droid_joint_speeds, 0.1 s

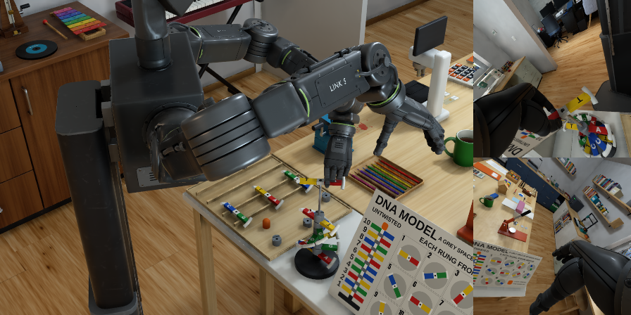R joints -7 126 25 120 102 -57 48, 461 -274 607, 0 0 -100, 100 0 0, 81, tips 13 -10 103, 18 89 104, 3 89 105, -11 90 102, -24 88 86. L joints 73 36 -93 92 112 -62 -66, 437 61 282, -8 3 -100, 38 93 0, 3, tips 13 -28 104, 13 -50 105, 5 -38 53, -8 -34 48, -18 -34 43. Torso joints 900. Base. Camera 28 -1148 1266, 12 80 -58, 98 -18 -4

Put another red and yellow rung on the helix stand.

[0.00, 0.00, 0.00, 0.00, 0.00, 0.00, 0.00, 0.00, 0.000, 0.000, 0.000, 0.000, 0.000, 0.000, 0.000, 0.000, 0.000, 0.000, 0.000, 0.000, 0.000, 0.000, 0.000, -0.07, -0.03, -0.01, -0.07, -0.03, 0.03, -0.06, 1.00, 0.000, 0.000, 0.000, 0.000, 0.000, 0.000, 0.000, 0.000, 0.000, 0.000, 0.000, 0.000, 0.000, 0.000, 0.000, 0.000, 0.000, 0.000, 0.00]
